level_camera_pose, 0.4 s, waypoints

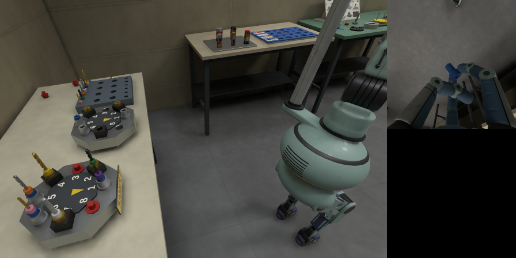R 948 392 1030, 0 100 0, -37 0 93, 29, tips 0 29 103, 21 10 146, -13 10 146. Base. Camera 1437, -3 63 77, 100 5 0
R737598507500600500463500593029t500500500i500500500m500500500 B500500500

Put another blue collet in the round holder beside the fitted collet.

R737578507500600500463500593015t500500499i492499497m508498497
